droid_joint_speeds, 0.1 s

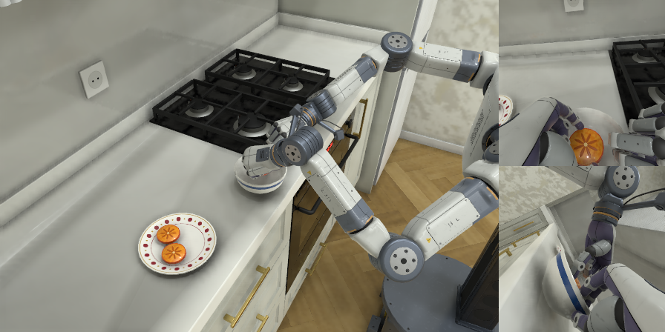R joints 97 -3 -109 65 -129 -1 -153, 635 274 51, 51 48 -71, -3 84 55, 3, tips 15 38 123, 23 54 124, 6 57 125, -10 43 55, -22 42 51. L joints 47 46 -13 94 57 -83 43, 640 336 63, 14 -48 -87, -96 -29 0, 33, tips 15 -14 124, 15 -79 126, 7 -45 63, -10 -43 56, -22 -41 51. Torso joints 601. Base. Camera 317 1096 758, 33 -69 -64, -91 -42 -1

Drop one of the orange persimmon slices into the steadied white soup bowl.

[0.00, 0.01, 0.00, 0.00, 0.00, 0.00, 0.00, 1.00, 0.000, 0.000, 0.000, 0.000, 0.000, 0.000, 0.000, 0.000, 0.000, 0.000, 0.000, 0.000, 0.000, 0.000, 0.000, -0.02, -0.01, -0.01, 0.01, -0.02, 0.02, 0.01, 0.80, 0.000, 0.060, 0.010, 0.000, -0.060, 0.010, 0.000, 0.000, 0.000, 0.000, 0.000, 0.000, 0.000, 0.000, 0.000, 0.000, 0.000, 0.000, 0.00]
